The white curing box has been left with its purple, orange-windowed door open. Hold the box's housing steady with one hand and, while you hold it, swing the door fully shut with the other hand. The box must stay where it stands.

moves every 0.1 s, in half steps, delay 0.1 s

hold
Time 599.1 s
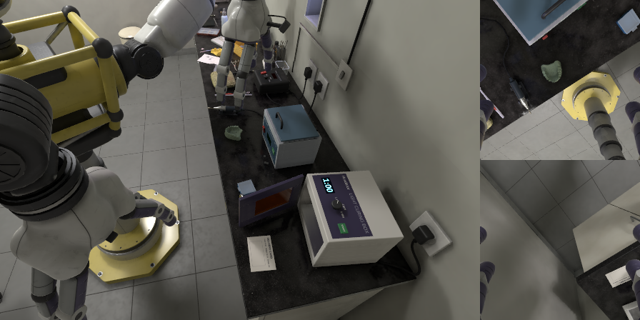C549 R442626296500600500544500590202t529383735i529616735m471616735r471384735e338586263 L506613433500600500456500410202t529617735i529383734m471383734r471617734e497554548

Lt500502499i500498499m500498499r500502499
Lt500511493i500489494m500489494r500511494
Lt500521485i500478487m500478487r500522487
Lt500525481i500473483m500473483r500527483
Lt500520484i500478485m500478485r500522485
hold
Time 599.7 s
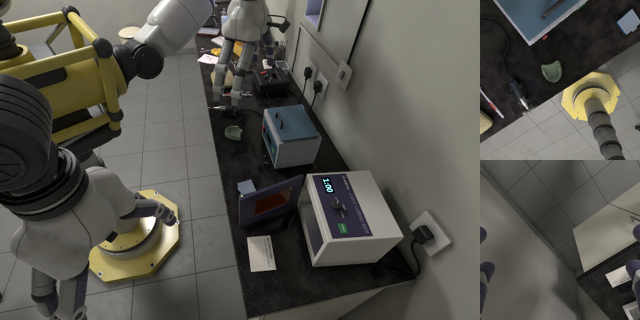C549 R442626296500600500544500590202t529383735i529616735m471616735r471384735e338586263 L506613433500600500456500410202t529643715i529357719m471357719r471643719e497554548

Lt500504496i500495496m500495496r500505496
Lt500500499
hold
R504500507499500498500 L509502489500498500500
R512500514498502497500e502484506 L523506470500496500500
R521500524497502495500e501468512 L539508447499492498500
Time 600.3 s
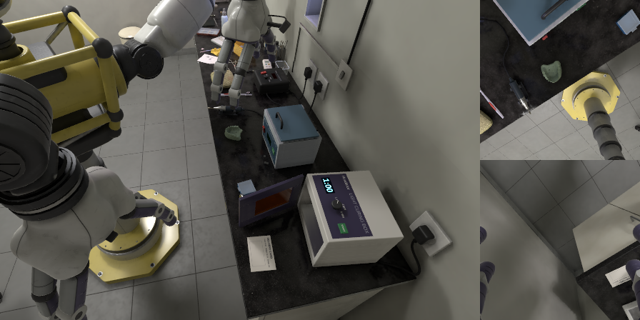C549 R443626297501600500544500590202t529383735i529616735m471616735r471384735e338584264 L507613432500600500457500410202t529647712i529352715m471352715r471648715e497552545

R529500531494502492500e498456516 L551512429501488497500
R534502540495502489500e500454517 L562514420499486496500
R534502540495502489500e499450520 L565518415498486497500
R535502541497502488500e496450519 L565518415495486496500
R532502541495504486500e500462517 L564518416494488494500
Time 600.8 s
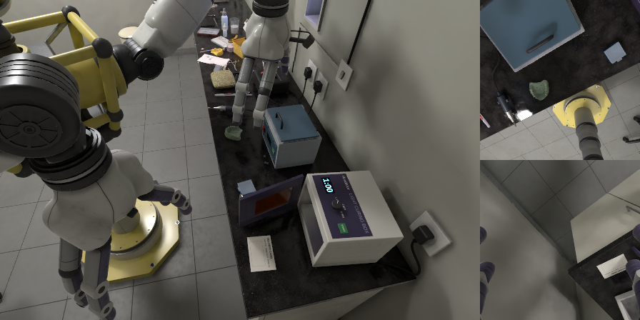C549 R451627306506600494546502589202t529383735i529616735m471616735r471384735e339571270 L522617412500600502468502405202t529647712i529352715m471352715r471648715e499538523

R531504539495504486500e505480514 L562514417494488492500
R532506541495502486500 L563514414494488492500
R533510538497502488500 L563516414496486493500
R533510538497502488500 L564516416494486494500
R534510540497502488500 L565516415496486493500
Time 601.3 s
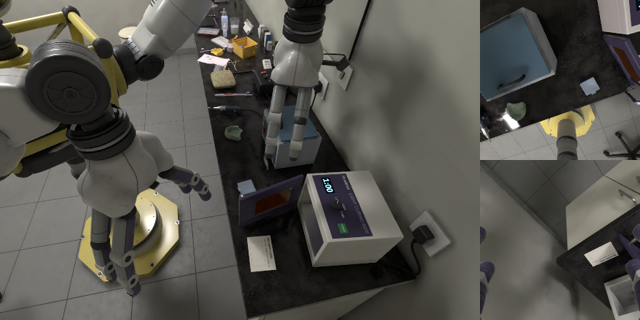C549 R461628316516598489550502587202t529383735i529616735m471616735r471384735e344568275 L538621389502600502480502402202t529647712i529352715m471352715r471648715e503532498

R534510540497502488500 L564516416494488492500e527514422
R533512538495502489500 L563516414494488492500e540534427
R536516539494502487500 L565516415496488493500e548552429
R535516537495502489500 L566516416496488493500e546556425
R532516536497502488500 L565516415496486493500e542558423
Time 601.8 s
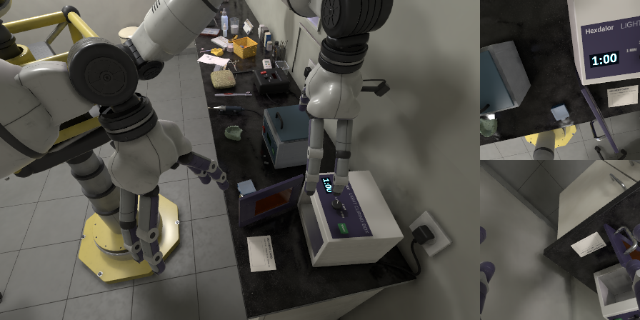C549 R470632325523596483552502585202t529383735i529616735m471616735r471384735e351567281 L555625366504600502491502400202t529647712i529352715m471352715r471648715e512541474

R534516535497502488500 L565516415496486493500e529550415
R537520533495502486500 L565518417496488493500e512534410
R533520528495502489500 L559516424496490493500e502526414
R527516523496500491500 L552512434497490492500e508538427
R522514519497500492500 L541510446497492492500e520554448
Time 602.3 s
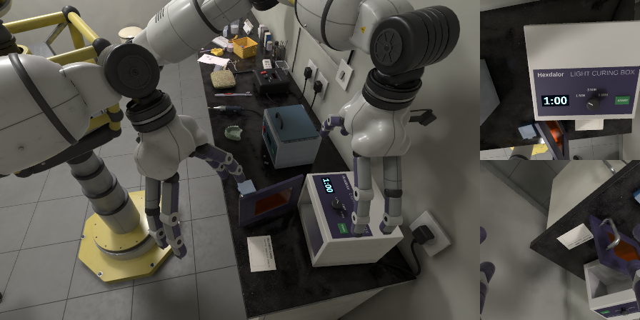C549 R480636334531592478555502584202t529383735i529616735m471616735r471384735e357567287 L571628345505600502503501400202t529647712i529352715m471352715r471648715e516553448

R517514510498500494500 L532510461497494492500e525558469
R510508508 L520506477e519542485
Le510518500
R500498500501500497500
hold
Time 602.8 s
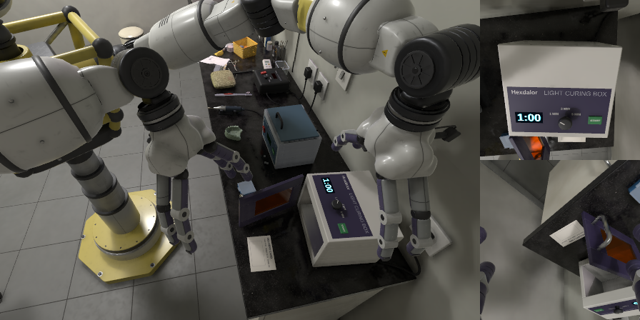C549 R483638336534591476555502583202t529383735i529616735m471616735r471384735e358568288 L577630337508600501507501400202t529647712i529352715m471352715r471648715e520562442

hold
R503506501 L500512500
R509512503498500497500 L498528501t500499501i500501501m500501501r500499501
R518520505497502495500 L497548502t500488511i500513508m500513508r500487508
R522524504496502493500 L498562504
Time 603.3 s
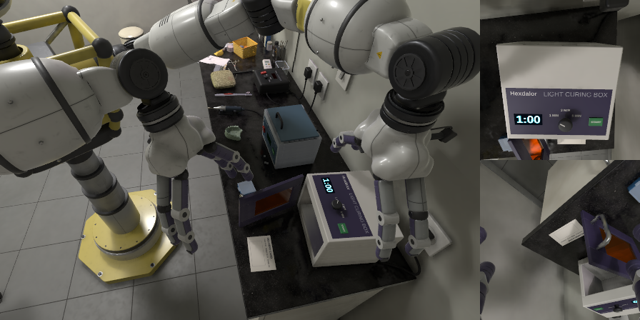C549 R484640336536590475555501583202t529383735i529616735m471616735r471384735e359569289 L576634337509600501507500400202t529646712i529353715m471353715r471647715e521563444

R523526506496502491500 L499558503t500489510e516524513
R524526508496502491500 L498540501t500489509i500510507m500510507r500490507
R523524509497502492500 L498520501t500490507i500514509m500514509r500486509
R520520508497500492500 L501508502t500490507i500513509m500513509r500487509
R515516504496500493500 Lt500491506i500513508m500513508r500487508
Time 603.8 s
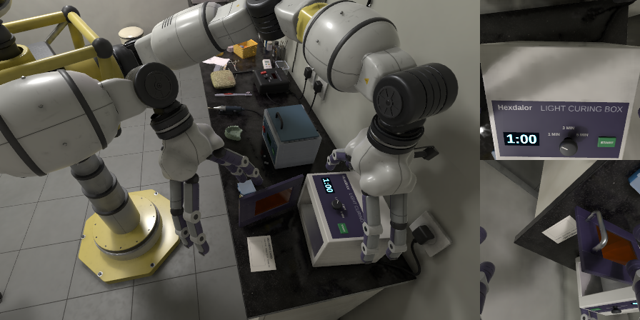C549 R491646338540587471557500582202t529383735i529616735m471616735r471384735e363571291 L576645338509600501507500400202t529626729i529373728m471373728r471627728e523566446

R511514502 Lt500492505i500512505m500512505r500488505
R508508502 Lt500492503i500513503m500513503r500487503
R503504501501500497500 Lt500493501i500511501m500511501r500489501
Lt500494500i500510500m500510500r500501500
Lt500494500i500499500m500499500
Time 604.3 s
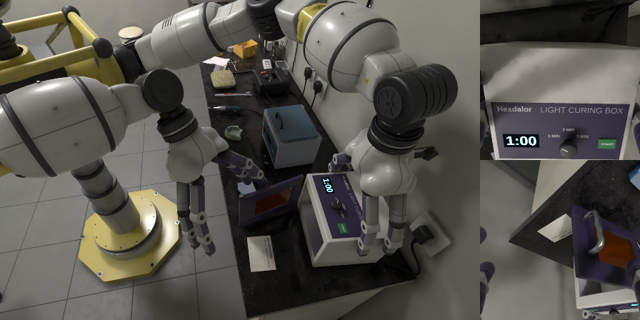C549 R493649338543585470558500582202t529383735i529616735m471616735r471384735e364572292 L576645338509600501507500400198t529614735i529390734m471390734r471612734e523567446

Lt500500501i500509503m500510503r500487504
Lt500488505i500527506m500527506r500465507
R499500496 Lt500476507i500546507m500546507r500450507
R505502482500498500500 Lt500472507i500550506m500550506r500449506
R511504463501496497500 Lr500449506
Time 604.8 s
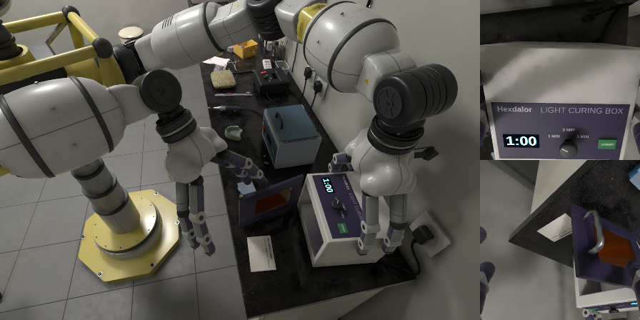C549 R493649338543585470557500582202t529383735i529616735m471616735r471384735e363572291 L576645338509600501507500400195t529612735i529392735m471391735r471611735e523566446

R522506444501492494500
R529506432502490492500
R538508428503488491500
R550508428502488489500
R559508434502488489500e490532475
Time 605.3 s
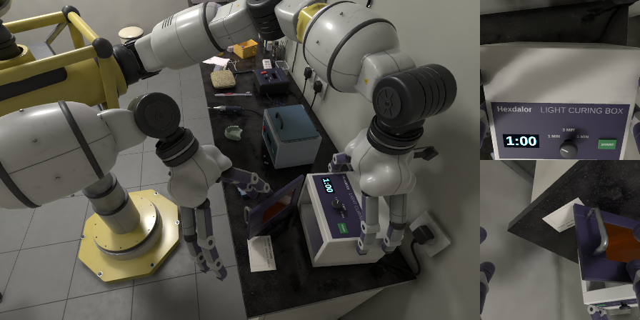C549 R501651322550583475550496587202t529383735i529616735m471617734r471384735e358580282 L576645338509600501507500400195t529612735i529392735m471391735r471610735e523566446

R567508442502488489500e496532483
R568508454502490489500
R561508466502492489500
R553506479502494489500
R543504485502494492500
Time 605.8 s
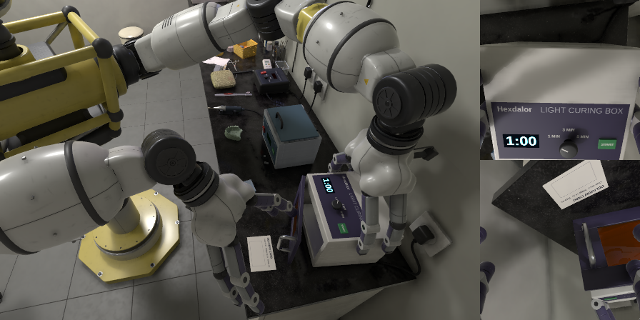C549 R518653310557580482540491591202t529383735i529616735m471617734r471384735e361588281 L576645338509600501507500400195t529612735i529392735m471391735r471610735e523566446

R533502492500496493500
R524500496500498493500
R512502499
hold
R503500501
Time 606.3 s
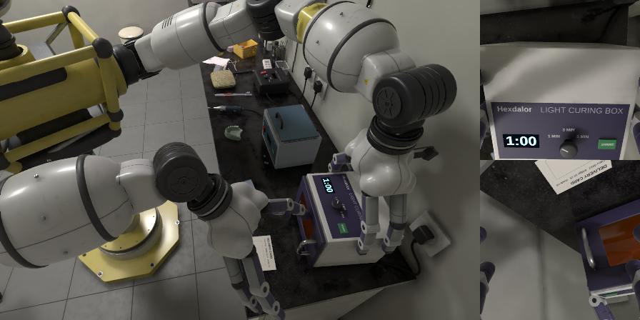C549 R524653308561578485537489592202t529383735i529616735m471617735r471384735e362591281 L576645338509600501507500400195t529612735i529392735m471391735r471610735e523566446

hold
R498498501 Lt500482505i500535506m500535506r500465506
R478496500 Lt500495502i500510503m500510503r500490503
R457492500 L498494501t500501500i500499500m500499500r500501500
R433478497 L498474501t500503500i500497500m500497500r500503500
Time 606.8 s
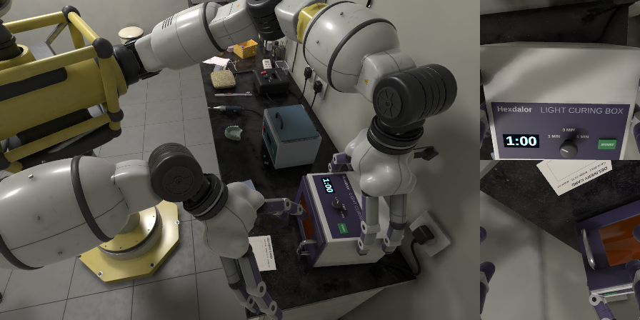C549 R520652308561577484537489592202t529383735i529616735m471616735r471384735e358590278 L576645338509600501507500400198t529614735i529391735m471390735r471612734e523566446

R422468499 L497446499t500504499i500494500m500494500r500505500
R419458502e440464461 L496412501t500517491i500479492m500479492r500517493
R423460501e445464469 L494400499t500528481i500470483m500470483r500529482e482472483
R438470501e457474476 L497408499t500528478i500469481m500469481r500530481e490492478
R454480500e470484484 L499426498t500518485e499512477
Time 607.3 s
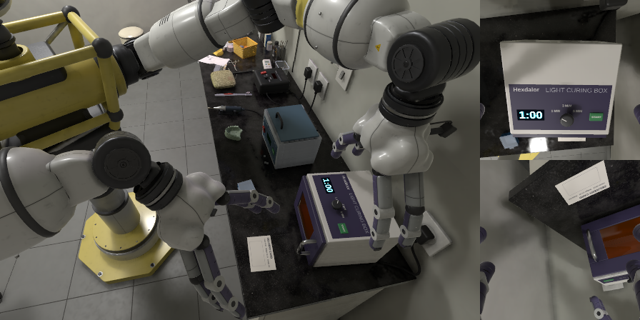C549 R500643308562576484538489592202t529383735i529616735m471616735r471384735e343582268 L575624338509600499507499400202t529641718i529362721m471362721r471639720e520561444

R477492499e487492495 L498462501r500509494e504516481
L500492500t500500499m500497498
Lt500498500
hold
R498500501
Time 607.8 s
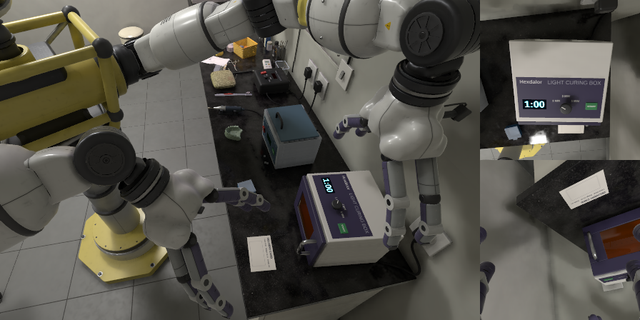C549 R498642308561578485537489592202t529383735i529616735m471616735r471384735e341581267 L575619338509600500507500400202t529647712i529352715m471352715r471647715e520563442

R498500501
hold
L500500500
hold
hold
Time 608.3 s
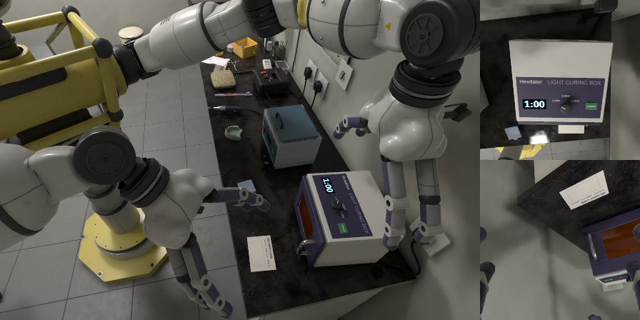C549 R497642308561578485538489592202t529383735i529616735m471616735r471384735e341581267 L575619338509600501507500400202t529647712i529352715m471352715r471647715e520563442

hold
hold
hold
hold
hold
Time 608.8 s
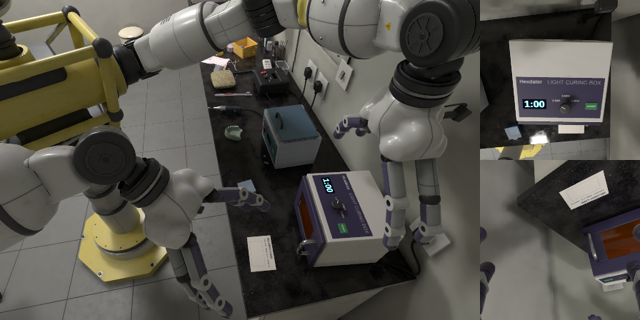C549 R497642308561578485538489592202t529383735i529616735m471616735r471384735e341581267 L575619338509600501507500400202t529647712i529352715m471352715r471647715e520563442

done
